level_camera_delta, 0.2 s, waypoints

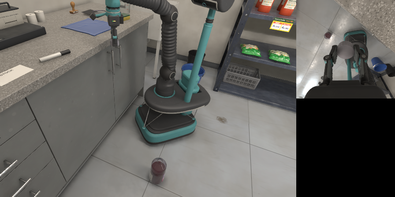R -148 354 879, 0 100 -1, -26 1 97, 42. Camera 1284, 5 63 77, 100 -7 0

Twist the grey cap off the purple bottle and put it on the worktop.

R462472526501508500490
